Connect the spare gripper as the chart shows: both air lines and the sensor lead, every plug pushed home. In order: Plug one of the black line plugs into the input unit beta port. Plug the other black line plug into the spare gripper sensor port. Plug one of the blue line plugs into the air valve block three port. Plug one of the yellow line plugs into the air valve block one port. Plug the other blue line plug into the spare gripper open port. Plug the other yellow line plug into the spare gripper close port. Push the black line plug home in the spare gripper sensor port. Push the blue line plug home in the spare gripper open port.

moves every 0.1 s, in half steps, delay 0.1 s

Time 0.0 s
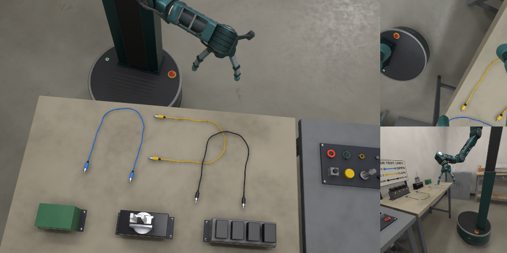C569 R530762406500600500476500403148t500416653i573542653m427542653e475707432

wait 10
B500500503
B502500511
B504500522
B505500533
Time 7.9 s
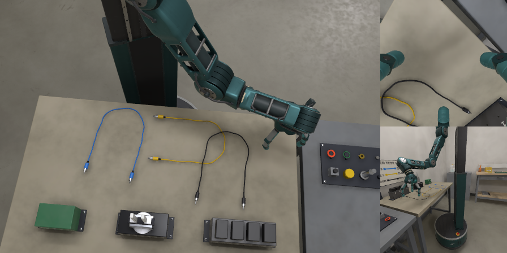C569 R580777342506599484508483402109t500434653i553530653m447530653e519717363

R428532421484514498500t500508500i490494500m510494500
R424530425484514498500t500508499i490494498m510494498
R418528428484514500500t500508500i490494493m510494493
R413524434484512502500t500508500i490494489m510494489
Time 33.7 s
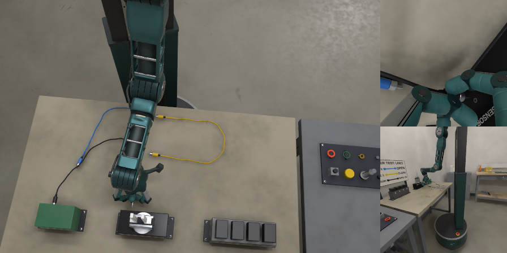C569 R460797296497594467492467406018t500529605i510506630m490506630e474727364

R498498486504500500500
R499498490
R499498488
R499500488498498500500
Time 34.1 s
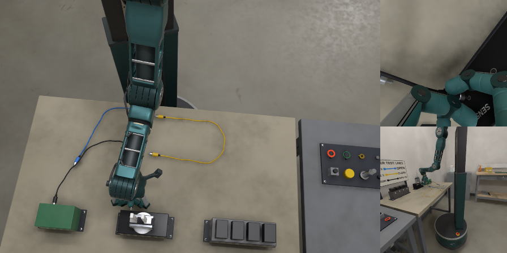C569 R460797293497595470492470405018t500529605i510506630m490506630e473726358

R499500488
R499500492498500500500
hold
hold
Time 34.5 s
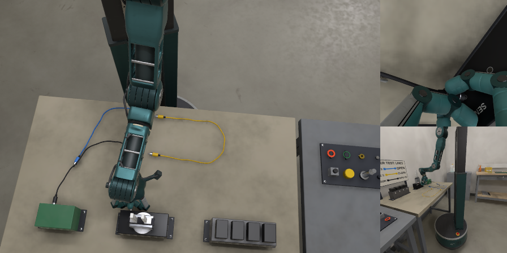C569 R460797292497595469493469405018t500529605i510506630m490506630e473725356

R500498496
R499498492
R499498488
R500498486
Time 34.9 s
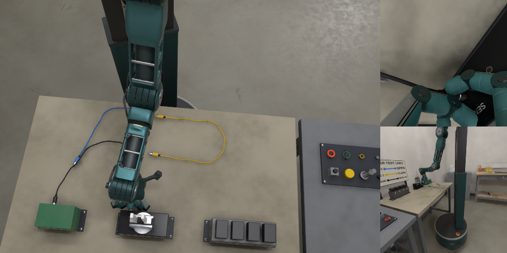C569 R460797292497595470493470405018t500529605i510506630m490506630e473725356

R500498484498500500500
R498498480494500501500
R497496475488500501500
R497496473484500500500t500498497
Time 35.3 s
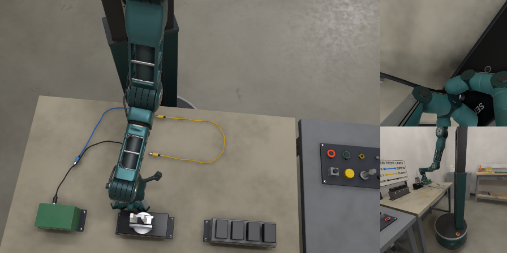C569 R460797291497595468493467406018t500530604i510506630m490506630e473725355

R499498476484500502500t500496500
R497496473486500502500t500494501
R497496472t500494501
R498494468t500495499
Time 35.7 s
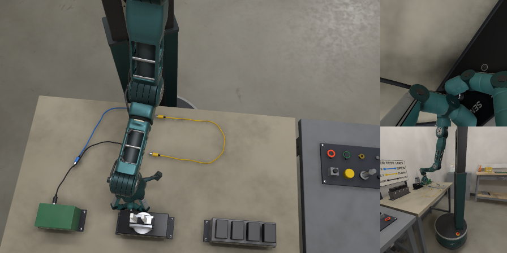C569 R460797289496591459493459409016t500526601i510506630m490506630e473726359

R496494463496500500500t500498499
R499504494500500500500
Rt500510506
Rt500509506
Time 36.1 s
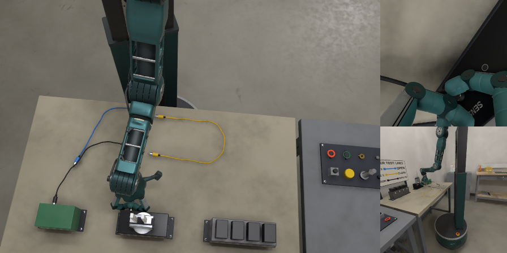C569 R460797290496591459493459409014t500523600i510506630m490506630e473726360

Rt500506506
Rt500500504
Rt500498501
R501500492t500497498
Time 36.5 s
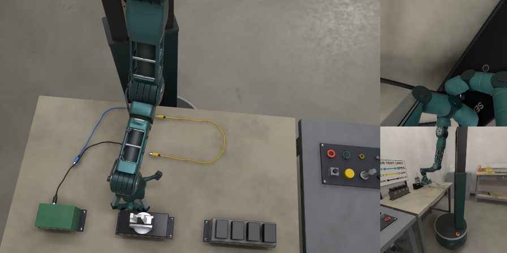C569 R460797290496591459493459409019t500530606i510506630m490506630e473727360

R500502498
R500502504
R501502506
Rt500499498
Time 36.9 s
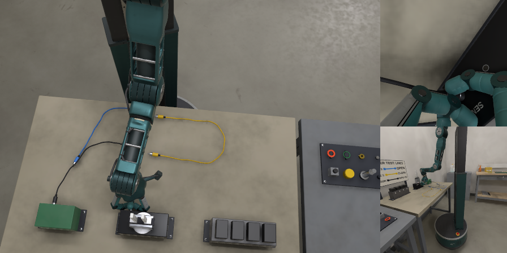C569 R460797290496591459493459409018t500528603i510506630m490506630e474727361

Rt500498496
hold
Rt500501501
Rt500502505
Rt500503506
R500502504
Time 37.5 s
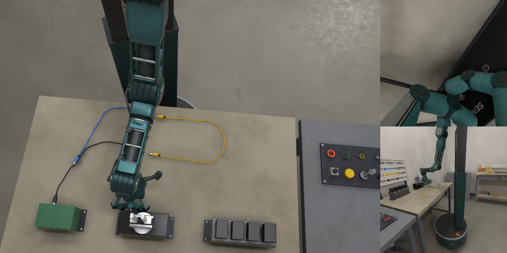C569 R460797290496591459493459409018t500528603i510506630m490506630e474727361

Rt500501503i508505507m492505507
Ri515509510m485509510
Rt500499497
Rt500496499i509505507m490506507
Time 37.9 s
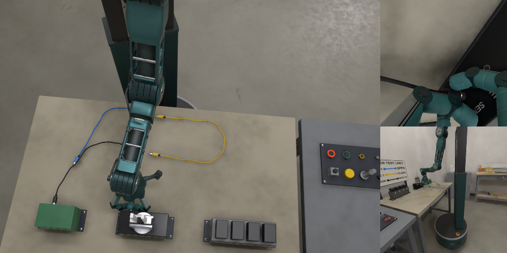C569 R460797290496591459493459409032t500530605i518511637m482511637e474727361

Rt500494503i499499505m500500505
Rt500493503i492495503m504498504
Rt500494502i492495503m503498504
Rt500497497i494497503m501499503
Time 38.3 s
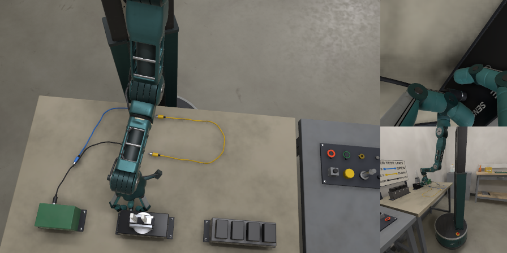C569 R460797291496591459493459409031t500524605i519511643m478513644e474727362

Rt500502492i502501503
Rt500507489i505503502
Rt500507497i504503503m501499502
Rt500505506i502501504m502499504
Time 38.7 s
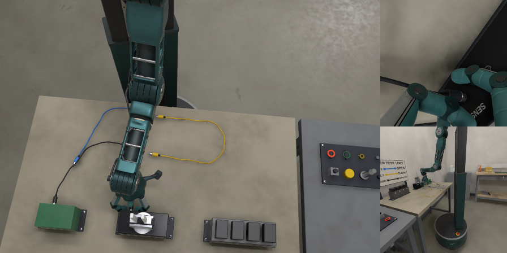C569 R460798290496591460493459409032t500526596i519511646m478513646e474727361

Rt500502510i497498503
R502494502498500500500t500500508i494497502
R502476514490500501500i497498503
R503456527482500500500i500500502m501499501
